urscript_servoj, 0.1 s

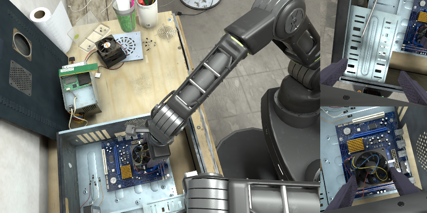R joints -14 36 7 89 -35 53 36, 607 -64 91, 26 1 -97, 4 -100 0, 69. L joints -42 24 -30 83 -8 81 14, 518 128 223, 0 0 -100, 0 -100 0, 110. Torso joints 573. Camera 586 141 885, -5 -41 -91, -98 18 -3
servoj([-0.2433, 0.6233, 0.1282, 1.5453, -0.6124, 0.9255, 0.6239]) # right
rq_move(95) # right
servoj([-0.7265, 0.4223, -0.5323, 1.4403, -0.1336, 1.4112, 0.2511]) # left
rq_move(0) # left
set_torso([0.573])

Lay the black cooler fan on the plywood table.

servoj([-0.2642, 0.5675, 0.1376, 1.5764, -0.6004, 0.9599, 0.6347]) # right
rq_move(118) # right
servoj([-0.7267, 0.4216, -0.5324, 1.4412, -0.1340, 1.4109, 0.2514]) # left
